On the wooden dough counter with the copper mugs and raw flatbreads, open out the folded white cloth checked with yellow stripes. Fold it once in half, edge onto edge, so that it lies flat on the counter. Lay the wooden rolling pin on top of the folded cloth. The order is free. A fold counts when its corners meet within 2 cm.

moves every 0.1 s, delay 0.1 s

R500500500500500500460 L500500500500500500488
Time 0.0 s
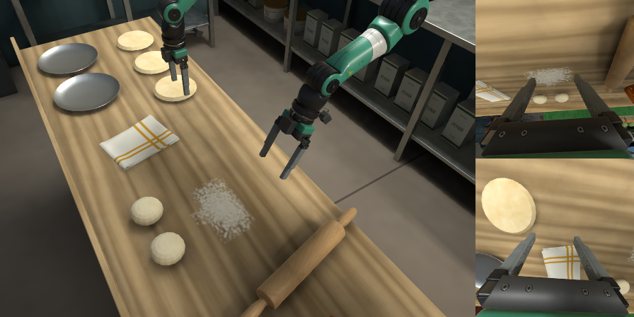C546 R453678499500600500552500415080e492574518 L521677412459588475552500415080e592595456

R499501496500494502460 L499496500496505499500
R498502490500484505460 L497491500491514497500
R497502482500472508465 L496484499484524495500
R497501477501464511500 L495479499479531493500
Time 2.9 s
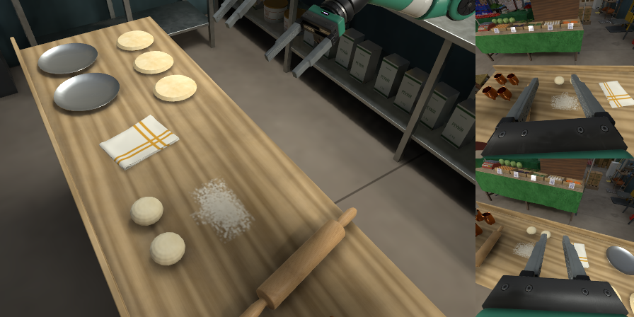C546 R488607465437542435428500570032e546592562 L520605414430540441436500577068e622589460

B502496500
B509486500
L499500501 B518473500
B526461500
B530453500
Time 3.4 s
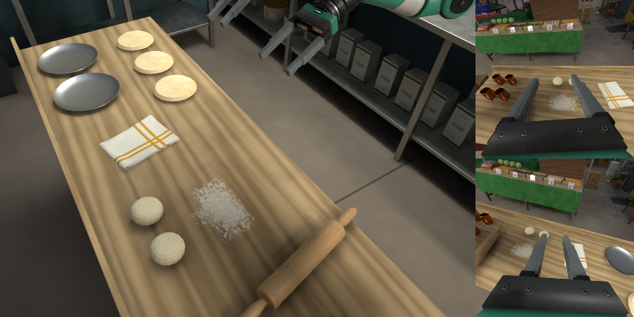C546 R483607467437542435428500570032e541592564 L515605416430541441436500577068e617589463

B532450500
B531452500
B527458500
B521468500
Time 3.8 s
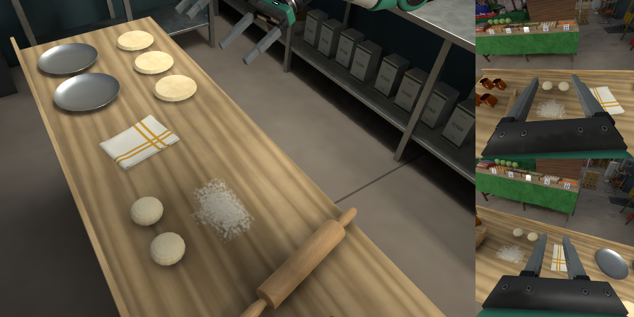C546 R461607478437542435428500570032e520592574 L493605427430540441436500577068e596589473

B511481500
hold
hold
hold
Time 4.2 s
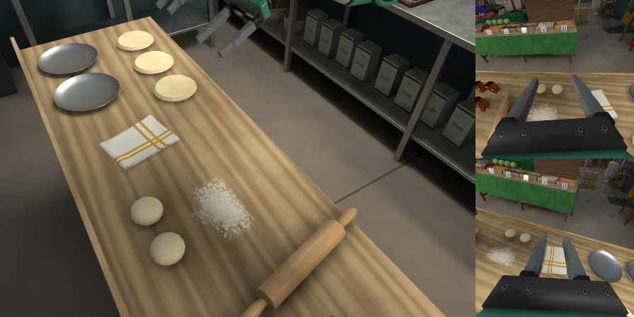C546 R452607483437542435428500570032e510592579 L483605432430541441436500577068e586589478

hold
hold
hold
R500502500 L500502500
R500506500e500506500 L500506500e500506500
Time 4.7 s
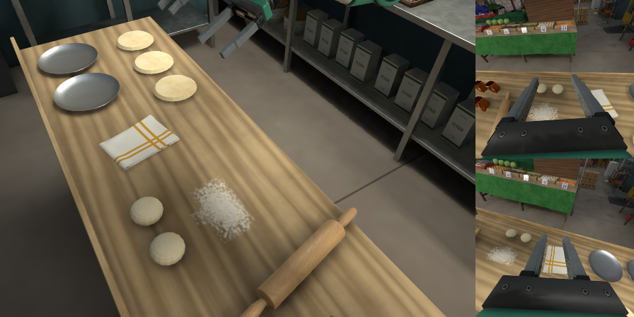C546 R452607482437542435428500570032e510592579 L484605431430541441436500577068e586589478

R500511500e500512500 L500511500e500512500
R500517500e500519500 L500517500e500519500
R500521500e500523500 L500521500e500523500
R500527500e500525500 L500527500e500525500
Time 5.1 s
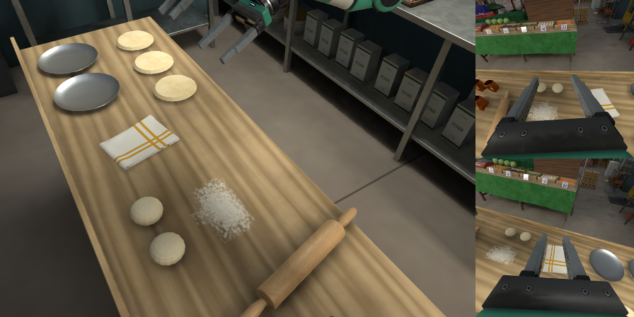C546 R452611482437542435428500570032e510595579 L484609432430541441436500577068e586592478

R500531500e500526501 L500531500e501526500
R500531500e500526501 L500531500e501526500
R500530500e500526501 L500530500e501526500
R500527500e500526501 L500528500e500526500
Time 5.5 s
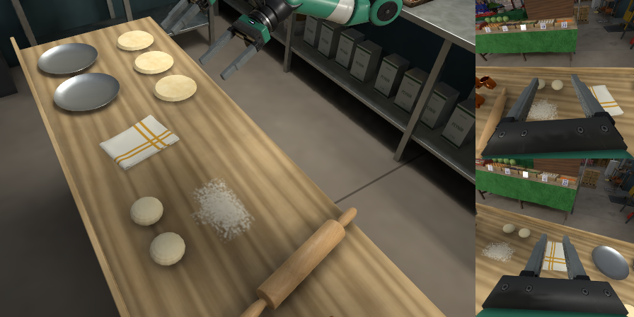C546 R452622482437542435428500570032e510604579 L484619431430540441436500577068e586601478

R500527500e500526500 L500527500e500526500
R500525500e500526500 L500525500e500526500
R500526500e500526500 L500525500e500526500
R500526500e500526500 L500526500e500526500
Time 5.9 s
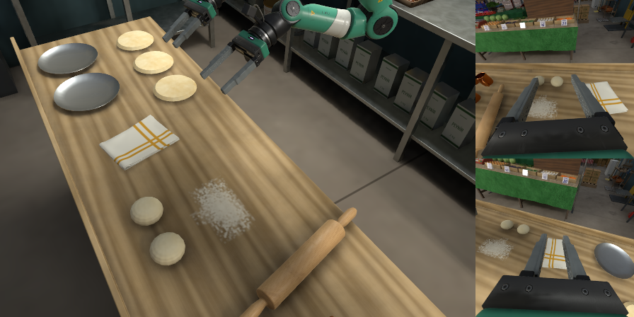C546 R452631482437542435428500570032e510613580 L484629431430540441436500577068e586610478

R500526500e500526500 L500526500e500526500
R500525500e500526500 L500525500e500526500
R500525500e500526500 L500525500e500526500
R500525500e500526500 L500525500e500526500
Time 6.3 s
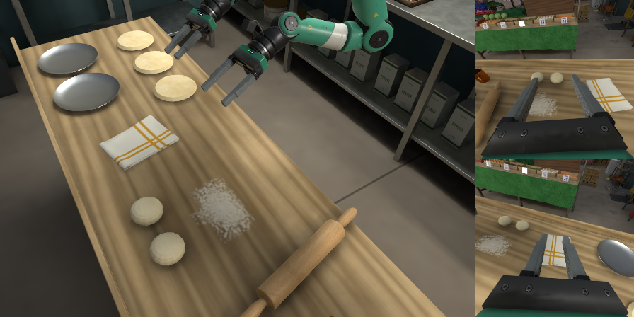C546 R452640482437542435428500570032e510622580 L484638431430540441436500577068e586619478

R500526500e500526500 L500526500e500526500
R500527500e500526500 L500527500e500526500
R500526500e500526500 L500526500e500526500
R500525500e500526500 L500525500e500526500
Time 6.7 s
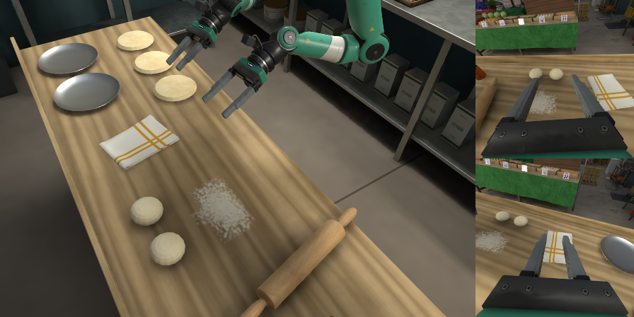C546 R452649482437542435428500570032e510631580 L484647431430540441436500577068e586628478

R500525500e500526500 L500525500e500526500
R500526500e500526500 L500526500e500526500
R500527500e500526500 L500527500e500526500
R500526500e500526500 L500526500e500526500
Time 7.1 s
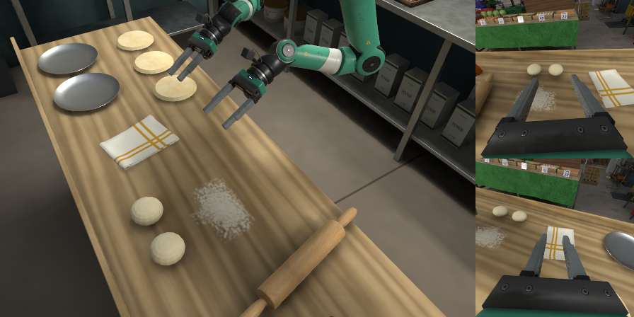C546 R452658482437542435428500570032e510640579 L484656431430540441436500577068e586637478

R500526500e500526500 L500526500e500526500
R500525500e500526500 L500525500e500526500
R500525500e500526500 L500525500e500526500
R500522500e500526500 L500522500e500526500
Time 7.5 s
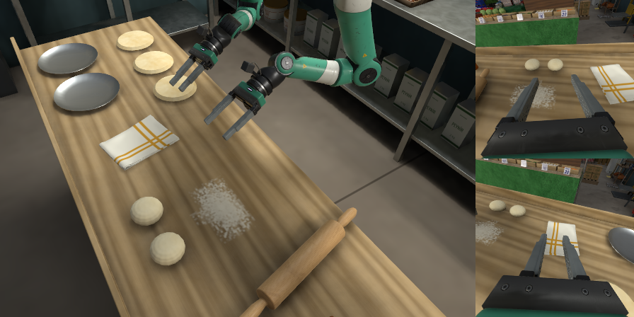C546 R452668482437542435428500570032e510649580 L484665431430540441436500577068e586646478

R500518500e500525499 L500518500e499525499
R500512500e500518499 L500513500e499518499
R500507500e500510500 Le500510500
hold
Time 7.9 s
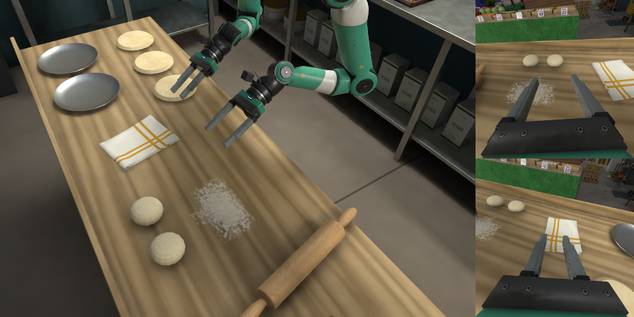C546 R452673482437542435428500570032e510658579 L484671431430540441436500577068e586655478

L500501500
hold
hold
R501505498501500499500
R502510496502500498500
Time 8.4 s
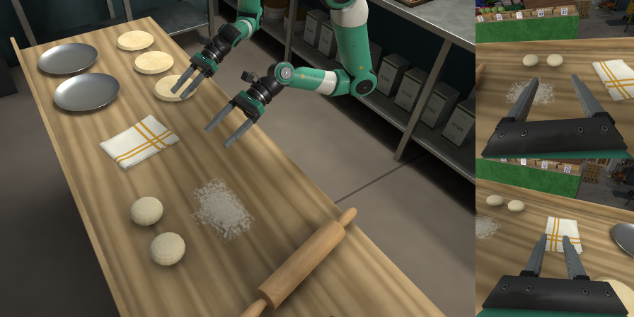C546 R452674482437542435428500570032e510659579 L484671431430541441436500577068e586655478

R504519493503501497500
R505527490503501497500
R506535487504501496500
R507539486505501495500
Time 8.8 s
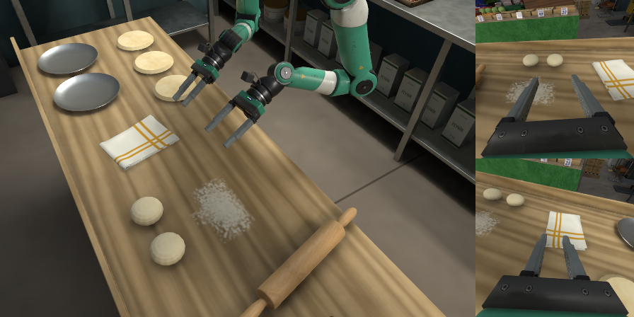C546 R453681480438546437429500570032e509659577 L484671431430541441436500577068e586655478

R507540486505501494500
R506539487506501494500
R505535489506500494500
R503530491505500495500
